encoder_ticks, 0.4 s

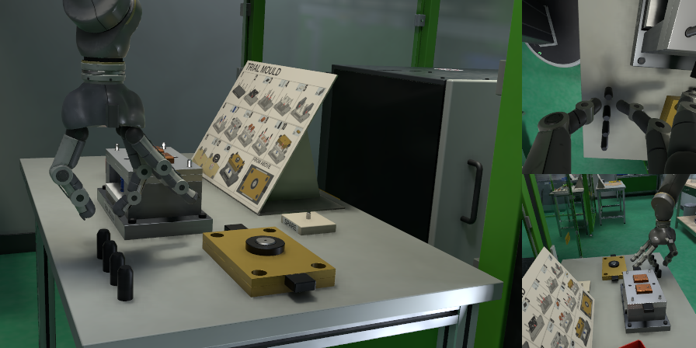R joints 51 32 3 123 -11 28 -44, 351 -327 84, 0 0 -100, 99 -15 0, 24, tips 0 -25 175, 30 121 161, 0 23 178, -30 123 159. Torso joints 810. Camera 41 -1190 340, 55 81 -22, 83 -55 5
2627,2414,2081,3452,1925,2371,1548,24,0,-25,175,30,121,161,0,23,178,-30,123,159,810

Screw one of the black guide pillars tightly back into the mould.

2625,2434,2078,3448,1928,2352,1555,25,0,-25,176,30,125,156,0,23,178,-30,125,157,810
